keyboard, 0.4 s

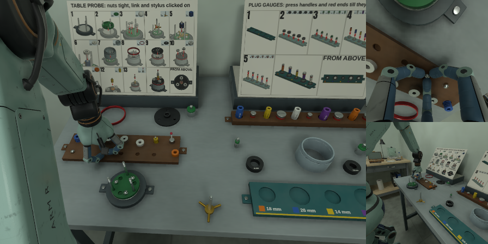R -249 577 426, -1 100 0, -100 -1 -2, 12, tips 0 -14 131, 12 7 131, -12 7 131. Base. Camera 1467, -2 72 69, 100 2 0

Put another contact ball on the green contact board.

> x7 thumb 0 5 0 index -5 -2 0 middle -1 1 0
